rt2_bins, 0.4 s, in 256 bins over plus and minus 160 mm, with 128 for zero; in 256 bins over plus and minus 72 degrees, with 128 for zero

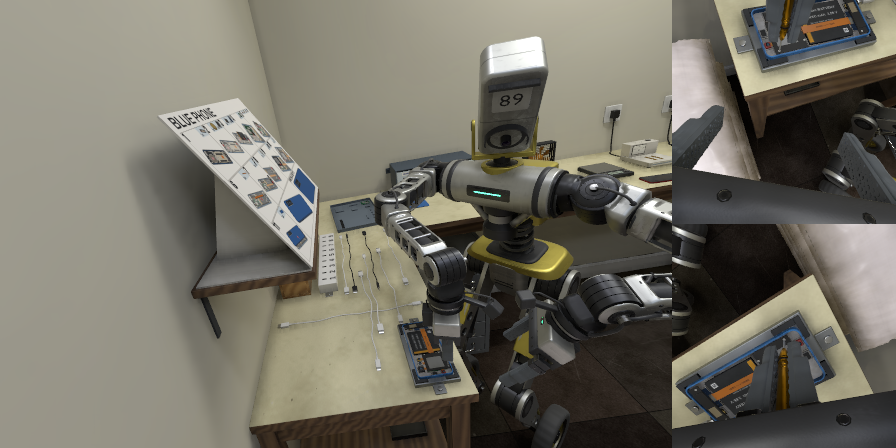R 471 117 60, 0 0 -100, 82 58 0, 9. L 408 213 67, 25 -56 -79, -92 -40 0, 107. Base. Camera 899 425 612, -51 -75 -41, -77 62 -17

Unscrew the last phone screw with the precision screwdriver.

0 128 128 128 128 128 211 255 128 128 128 128 128 128 6 128 128 128
